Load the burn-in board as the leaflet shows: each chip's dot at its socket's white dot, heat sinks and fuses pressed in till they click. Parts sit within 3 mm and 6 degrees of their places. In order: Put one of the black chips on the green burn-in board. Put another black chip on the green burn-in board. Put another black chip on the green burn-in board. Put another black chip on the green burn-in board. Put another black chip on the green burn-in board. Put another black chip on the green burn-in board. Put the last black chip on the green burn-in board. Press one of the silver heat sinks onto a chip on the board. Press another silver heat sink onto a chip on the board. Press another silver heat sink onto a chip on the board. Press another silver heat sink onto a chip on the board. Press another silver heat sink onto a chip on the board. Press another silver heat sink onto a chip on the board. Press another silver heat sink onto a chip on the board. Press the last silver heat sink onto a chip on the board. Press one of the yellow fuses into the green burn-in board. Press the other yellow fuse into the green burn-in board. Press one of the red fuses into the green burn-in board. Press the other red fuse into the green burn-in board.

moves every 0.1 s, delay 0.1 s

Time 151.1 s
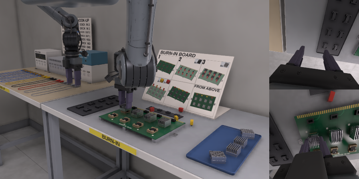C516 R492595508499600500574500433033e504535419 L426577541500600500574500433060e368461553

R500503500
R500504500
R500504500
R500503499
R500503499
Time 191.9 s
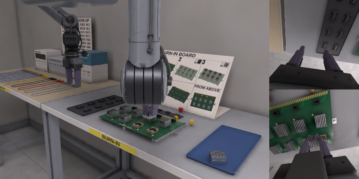C516 R515587469501600500572499431033e508534379 L426577541500600500574500433060e368461553

R479513503
R489512502501500501500
R496509500
R500505500
hold
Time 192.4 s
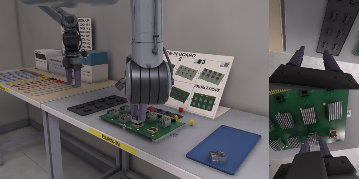C516 R506593470500600500574500433033e509534379 L426577541500600500574500433060e368461553

hold
R500500500
hold
R499501500
R499503501499500500500
R499504501
R500503501
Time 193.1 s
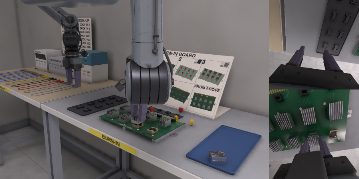C516 R506593470500600500574500433033e509534380 L426577541500600500574500433060e368461553

R500503500
R500503500
R500503500
R500503500
R500503500
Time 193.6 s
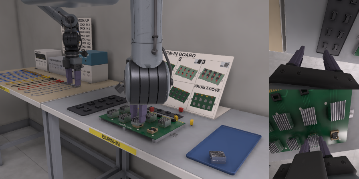C516 R506595470500600499574500433033e509534380 L426577541500600500574500433060e368461553

R500503500
R500503500
R500503500
R500503500
R500503500
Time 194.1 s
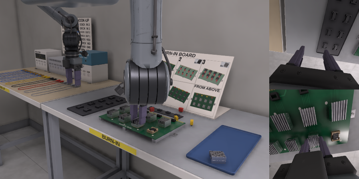C516 R506597470500600500574500433033e509534381 L426577541500600500574500433060e368461553

R500504500
R500505500
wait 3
R500504500
R500502500
R500501500
R500499500
hold
R500498500
hold
hold
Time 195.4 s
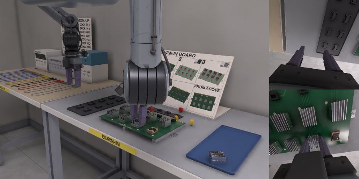C516 R506597470500600500574500433033e508534380 L426577541500600500574500433060e368461553

hold
hold
hold
R500500500
hold
hold
hold
R500500500500500500514
R500500500500500500513
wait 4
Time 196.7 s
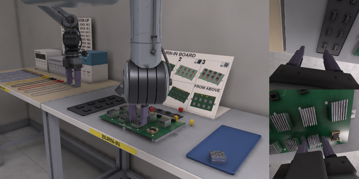C516 R506597470500600500574500433046e508534380 L426577541500600500574500433060e368461553

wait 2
R500495500
R500490500
R502483498
R505479495
R515482485500504500500
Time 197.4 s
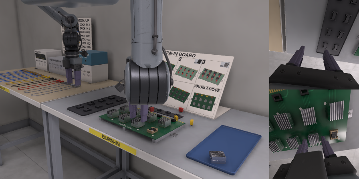C516 R506593470500600500574500433046e509534380 L426577541500600500574500433060e368461553

R525488476500508500500
R531494471500512500500
R533498471500514500500
R533500471500515500500
R532501470499516499500
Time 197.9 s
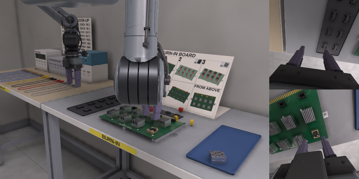C516 R520587458500600500562500421046e504531369 L426577541500600500574499433060e368461553

R533501470499516499500
R534500471500515500500
R532499471500515500500
R532499471500515499500
R534500470500515499500
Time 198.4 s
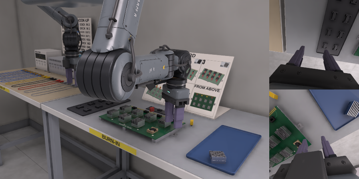C516 R537587441499600500536500407046e488527366 L426577541500600500574500433060e368461553

R533500470499515499500
R532501471499515499500
R533501472500515500500
R532502472500515500500
R531505474500514499500
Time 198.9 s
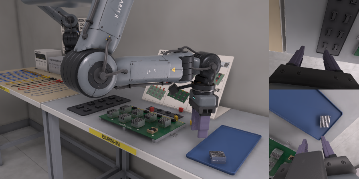C516 R555587424500600500508500400046e478529378 L426577541500600500574500433060e368461553

R524512480499509499500
R514517489499504500500
R506516496
R502511499
R500505500
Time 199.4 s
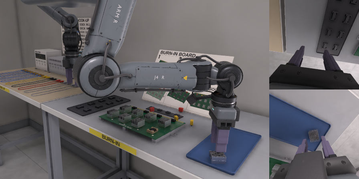C516 R565593415500600500494500400046e480532389 L426577541500600500574500433060e368461553

hold
R500500500
hold
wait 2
Re504501497
Re507502496
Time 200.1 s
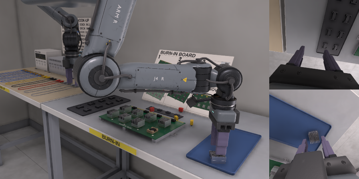C516 R565594415500600500494500400046e480532389 L426577541500600500574500433060e368461553

Re508502496
R500501500
R501504500
R501506500
R501507500501500500500
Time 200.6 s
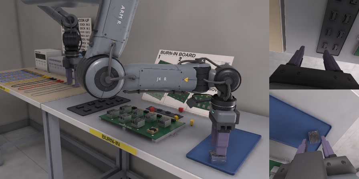C516 R566595415500600500494500400046e483532388 L426577541500600500574500433060e368461553

R501508500
R500508500
R500507500
R500506500
R500504500
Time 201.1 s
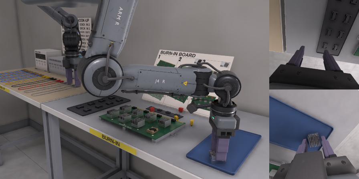C516 R566599414500600501494501400046e481533394 L426577541500600500574500433060e368461553

R500503500
hold
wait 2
R500500500500500500460
R500500500500500500460
R500500500500500500460
